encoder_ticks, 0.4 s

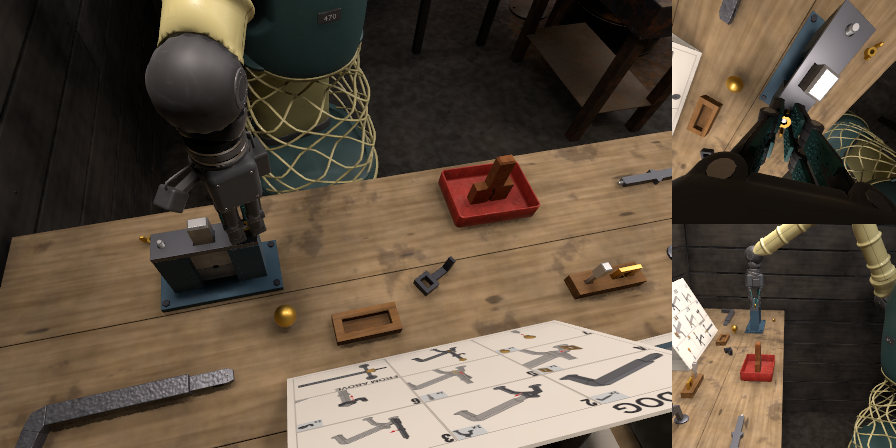R joints 150 -8 -26 100 24 -57 53, 722 -378 143, 0 1 -100, -100 -7 0, 12. Torso joints 432. Base. Camera 1058 -406 629, -48 25 -84, 43 90 1
3752,1956,1753,3190,2316,1401,2651,12,432,0,0,2048

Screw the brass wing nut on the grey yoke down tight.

3731,1916,1712,3189,2372,1383,2807,26,432,0,0,2048
